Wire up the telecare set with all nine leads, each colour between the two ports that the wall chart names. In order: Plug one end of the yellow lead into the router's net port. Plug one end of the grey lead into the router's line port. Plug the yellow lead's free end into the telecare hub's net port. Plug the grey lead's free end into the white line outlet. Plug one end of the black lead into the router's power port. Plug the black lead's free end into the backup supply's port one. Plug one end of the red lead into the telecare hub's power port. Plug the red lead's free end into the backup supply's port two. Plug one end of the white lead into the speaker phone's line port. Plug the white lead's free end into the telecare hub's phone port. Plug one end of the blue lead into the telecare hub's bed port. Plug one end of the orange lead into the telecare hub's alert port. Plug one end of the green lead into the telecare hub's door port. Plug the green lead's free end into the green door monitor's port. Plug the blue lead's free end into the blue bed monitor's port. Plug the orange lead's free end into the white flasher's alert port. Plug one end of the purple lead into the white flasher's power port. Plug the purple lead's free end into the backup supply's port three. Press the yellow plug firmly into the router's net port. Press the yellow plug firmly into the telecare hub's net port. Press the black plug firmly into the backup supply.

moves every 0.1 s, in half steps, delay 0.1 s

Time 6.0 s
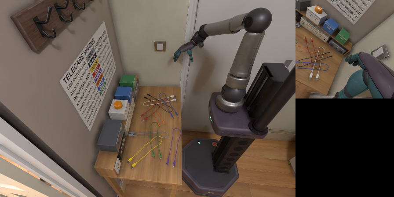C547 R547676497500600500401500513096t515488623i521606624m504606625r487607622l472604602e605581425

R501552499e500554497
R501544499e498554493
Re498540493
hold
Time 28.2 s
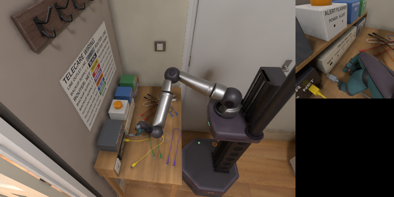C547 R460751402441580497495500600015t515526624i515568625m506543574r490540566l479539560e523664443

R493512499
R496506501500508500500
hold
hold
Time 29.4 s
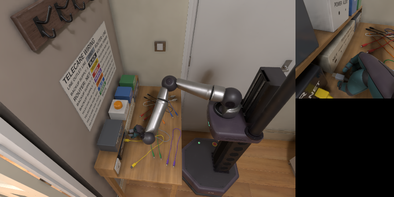C547 R452760402441581504508500600015t515526624i515568625m506543574r490540566l479539560e519673436

R499502501
hold
Rt500505500i500495500
hold
Rt500505500i500494500
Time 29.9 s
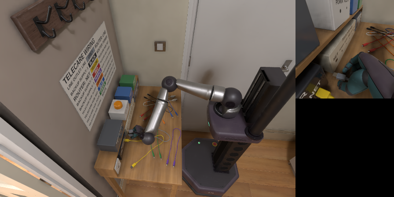C547 R452761402441581504508500600011t515528624i515565626m506543574r490540566l479539560e518673435

Rt500504500i501494500
Rt500504500i501494500
Rt500505500i501494500
Rt500503499i500497499
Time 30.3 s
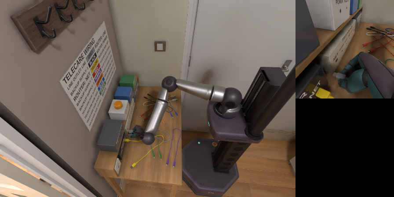C547 R452761402441581504508500600004t515532625i516560626m506544574r490540566l479539560e518673435

Rt500508497i501492497m500500498r500500498l500500499
Rt501513496i502487495m500500497r500500497l501500497
Rt501510497i502490497m500500497
Rt501506498i501494498m500500497r500500497l501501497
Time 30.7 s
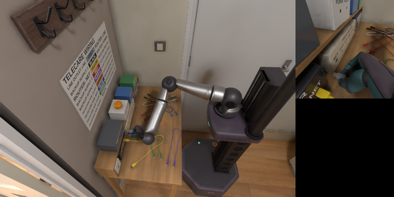C547 R452761402441581504508500600003t515533624i516558625m506544572r490540564l479539558e518673435

Rm500500497r500500497l500500497
Rm500500497
R507492498t501507498m500500497r500500497l500500498
R517480497i501493498m500500497l500501498
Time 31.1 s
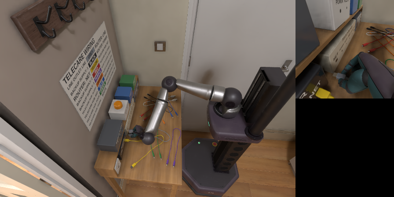C547 R452761402441581504508500600003t515533624i516558625m507544568r491540561l479539555e518673435

R530462490m500500497r500501498
R542440479500502500500m500500497l500501499
R547438460500504500500e501468493
R545452436500506500500t500508498i501492497m500501498r499501498l500501499e491488466
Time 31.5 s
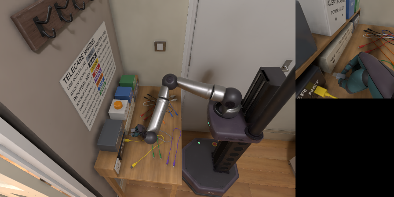C547 R456754399441581504508501600003t515533624i516558626m507544565r491541558l479540553e519670436

R532474412501506501500t501510497i502490496e482508441
R518488398501508501500t501512497i502489496l500501499
R499496394501510501500t501508498i501494498r500501499l500501499
R485498394501510501500
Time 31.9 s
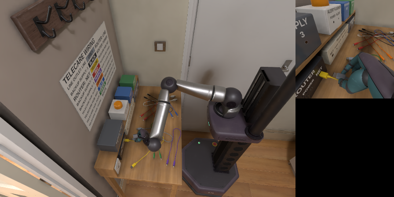C547 R461750385441580507512500599003t515533624i516558625m507545563r490542557l478541552e517669428

R470504399501508501500t501507498
R457512409500506503500i501493498
R451518430
R453520457499502501500t501509497i501491497
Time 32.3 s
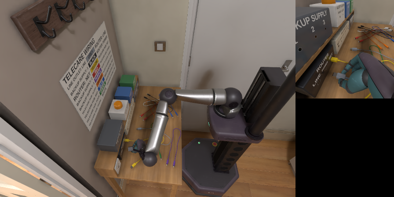C547 R455751368441580511517499599004t515533624i516559625m507545563r490542556l478542551e514674410

R466516481t501511497i501489496
Rt502512497i502488496
R494502500t501507499i501493498r500501499
Rr500501500
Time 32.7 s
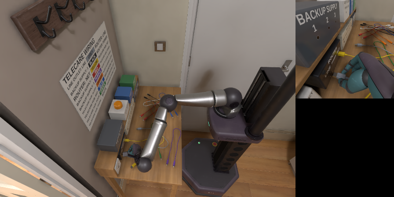C547 R450754364441580511517500598003t515533624i516558625m507545563r490542556l478542551e514678402

hold
Rt501507498
R501498501
R496498501501500499500
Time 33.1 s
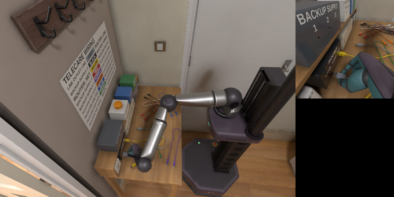C547 R450754364441580510517500599004t515533625i516559625m507545563r490543556l478542551e514678402

R490498502
R487498502500500497500
R487498502
R490498502
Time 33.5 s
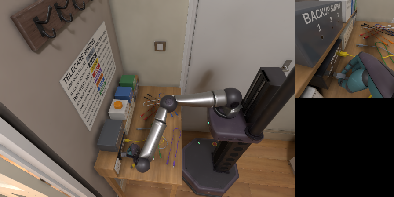C547 R448754364442580511517499598004t515533624i516559625m507545563r490543556l478542551e514679401

R493498502500500500500
R494498503
R494498503
hold
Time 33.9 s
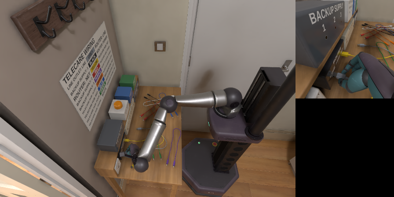C547 R446754364442581511517499598004t515533624i516559625m507545563r490543556l478542551e514679400

hold
hold
R497496503t502510496i502489496l501499501
R492496503t502518494i503482493m500500501r500499501
R489498503t504526489i505473488
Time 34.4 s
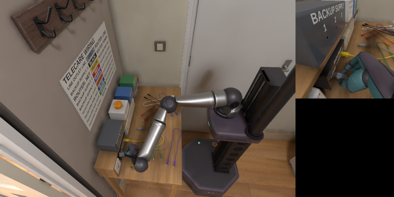C547 R446754364442581511517499598003t515533624i516559625m507545563r490543556l478542551e514679400

R487498502t505529487i506471485m499500500r500500499
R487498502t506532485i507468483m500500499l500501499
R486498500
R484498502
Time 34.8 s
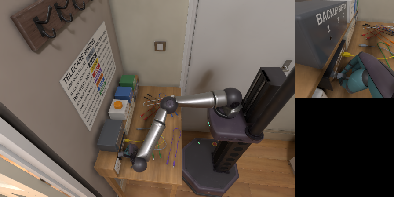C547 R444754364442581511517499598001t515535623i516558625m506545564r490543556l479541552e514679399

R482500502t506530486
hold
hold
hold
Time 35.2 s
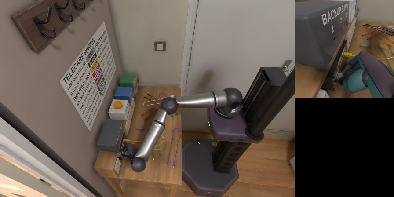C547 R443754365442581511518499598001t514536623i516559625m507545563r490543556l478542551e515680398

hold
R496498501
R500498500t505523490i505475488
R501498501t502508497i502491497
Rt500499500i500501500
Rt500497500i500503500
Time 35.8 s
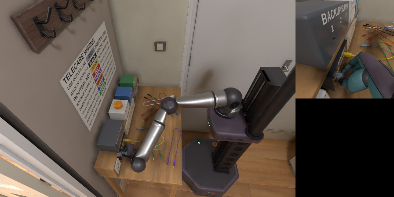C547 R443754365442581511518499598002t514535623i516560626m507545563r490543556l478542551e514680398

Rt500495500i499504500
Rt501491500i499507499m500498503r500500503l500498504
R503498500t501493501m500498505r500499504l500499503
Rt501496501i500504500m500499508r500498507l501498506
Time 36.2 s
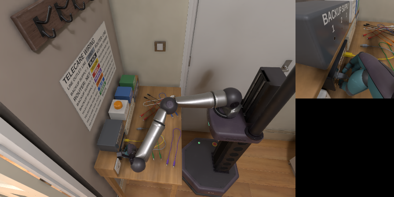C547 R442754365442581511517499598012t514528623i515566625m507544565r490543558l478541553e514680398

R504496501l500500503
R511486500m500500504r500500503l500500503
R523474497500496500500i500499500m499500502r500500502l500500502
R547462492500476500500m499500502r500500502e497464550
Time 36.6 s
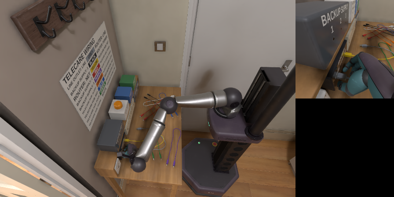C547 R443753364442581511517499599015t515525624i515569625m507543572r490541563l478540557e514679398

R571456490500454500500e500438583
R585462490500432500500m500501502r500499501l500499501e505428602
R585474487497414500500r500499501e512428606
R575494483499404499500e519436604
